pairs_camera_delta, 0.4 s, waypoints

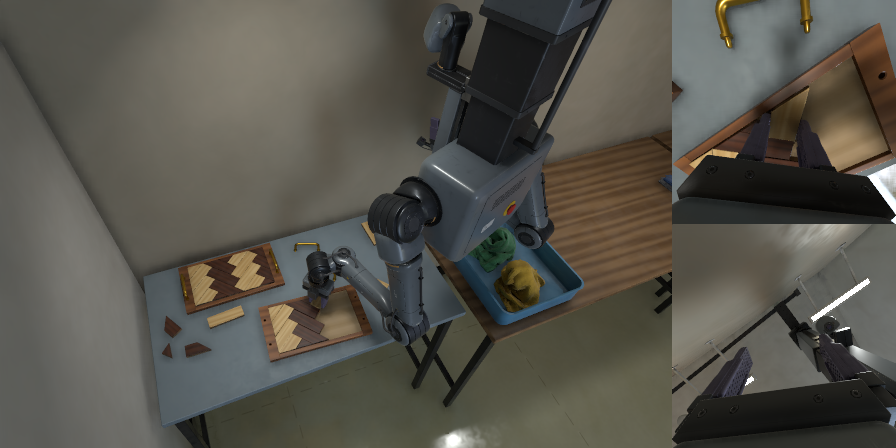R 342 -347 1319, -18 -68 -71, -69 60 -40, 94. L -62 264 1456, -4 66 75, 89 37 -27, 38. Camera 1305, 4 -66 -75

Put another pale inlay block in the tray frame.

L: position x=-2 y=+0 z=+0 rotation rx=+0.0 ry=-0.3 rz=-0.4 grip=-3
